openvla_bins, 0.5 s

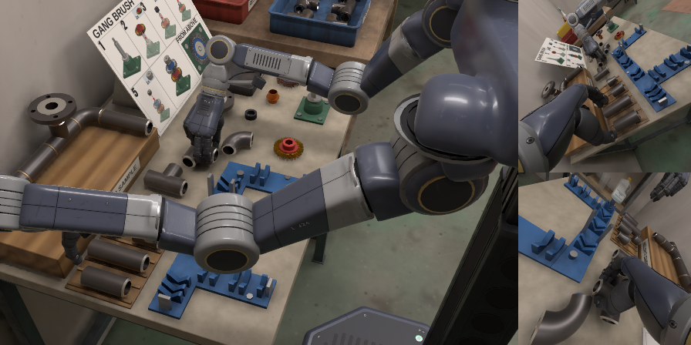R -115 -48 1285, -2 72 70, -38 64 -67, 32, tips 16 24 124, 24 71 125, 7 71 125, -10 40 59, -21 40 53. L -287 117 912, -2 72 70, -32 65 -69, 56, tips 15 -12 125, 23 -82 125, 6 -82 125, -10 -40 66, -22 -39 59. Base. Camera 880, 2 -72 -69

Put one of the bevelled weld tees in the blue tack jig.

128 116 117 127 127 129 46 127 125 130 128 130 129 128 129 129 128 129 127 128 129 127 128 128 128 128 128 128 148 128 128 128 128 128 128 128 128 128 128 128 128 128 128 128 128 128 128
